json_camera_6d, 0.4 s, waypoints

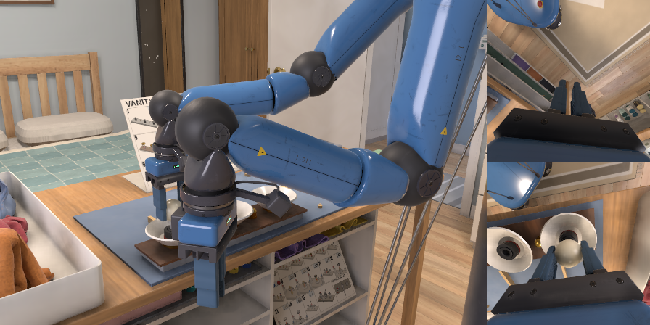R -154 104 997, 0 95 31, -76 20 -61, 46. L -44 173 615, 0 95 31, -25 30 -92, 14. Base. Camera 1319, 0 -95 -31
{"right": {"position": [-0.154, 0.104, 0.997], "rotation": [0.645, 0.237, -0.726, -0.764, 0.196, -0.615], "gripper": 0.046}, "left": {"position": [-0.044, 0.173, 0.615], "rotation": [0.969, 0.077, -0.233, -0.245, 0.300, -0.922], "gripper": 0.014}, "base": [0.000, 0.000, 0.000]}

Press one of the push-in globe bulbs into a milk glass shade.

{"right": {"position": [-0.153, 0.118, 1.001], "rotation": [0.645, 0.235, -0.727, -0.764, 0.196, -0.615], "gripper": 0.036}, "left": {"position": [-0.044, 0.173, 0.615], "rotation": [0.969, 0.076, -0.233, -0.245, 0.300, -0.922], "gripper": 0.014}, "base": [0.000, 0.000, 0.000]}
